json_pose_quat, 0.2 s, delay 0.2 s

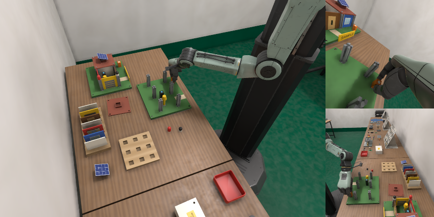R 125 -447 856, -1 -2 -100, -58 -82 2, 5, tips 20 39 149, 22 73 150, 8 54 76, -13 52 68. Base. Camera 914 95 1675, -52 -41 -75, -63 78 1
{"arm": {"position": [0.125, -0.447, 0.856], "rotation": [0.011, 0.953, -0.303, -0.004], "gripper": 0.005, "thumb": [0.020, 0.039, 0.149], "index": [0.022, 0.073, 0.150], "middle": [0.008, 0.054, 0.076], "ring": [-0.013, 0.052, 0.068]}, "base": [0.000, 0.000, 0.000]}

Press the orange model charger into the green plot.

{"arm": {"position": [0.125, -0.446, 0.847], "rotation": [0.009, 0.953, -0.303, -0.007], "gripper": 0.000, "thumb": [0.023, 0.055, 0.144], "index": [0.023, 0.058, 0.145]}}
